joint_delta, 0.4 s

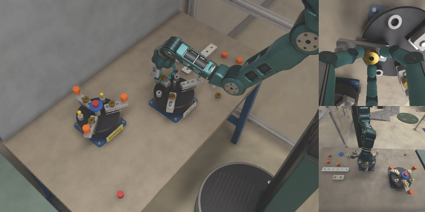R joints 2 23 83 -19 -70 -150, 564 -55 136, 0 0 -100, -85 53 0, 32, tips 0 -24 152, 21 12 152, -21 12 153. Torso joints 820. Camera 120 824 1221, 28 -53 -80, -88 -47 1

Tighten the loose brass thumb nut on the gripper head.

R500500500499499502489t500504501i495496500m507496500
